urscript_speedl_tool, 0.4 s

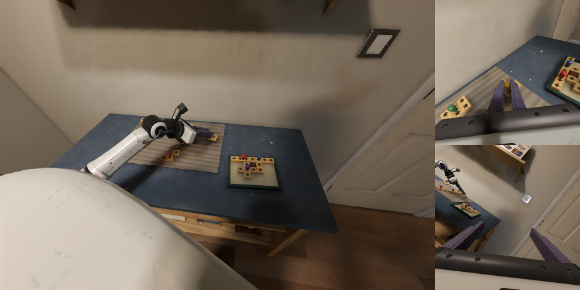R 467 283 -90, -6 7 100, 91 -40 8, 128. L -39 449 520, 61 57 55, 67 0 -74, 15. Base. Head 33 46. Camera 526, 0 71 70, 100 0 0

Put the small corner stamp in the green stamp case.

speedl(in_tool([0.000, 0.000, 0.000, 0.00, 0.00, 0.00]), a=5) # right
rq_move(0) # right
speedl(in_tool([0.033, 0.001, -0.023, 0.00, 0.00, 0.00]), a=5) # left
rq_move(254) # left
set_base([0.000, 0.000, 0.000])
set_head([0.00, 0.00])
